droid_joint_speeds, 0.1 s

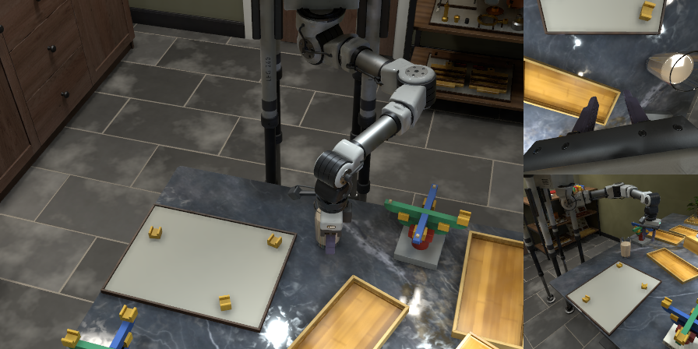R joints -44 97 91 85 83 90 52, 816 15 170, 0 0 -100, -100 4 0, 46. Torso joints 568. Base. Camera 1881 -45 1358, -73 -6 -68, -5 100 -4

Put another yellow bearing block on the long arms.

[0.59, -0.07, 0.11, -0.38, 0.03, -0.02, -0.42, 0.59, 0.000, 0.000, 0.000, 0.00]
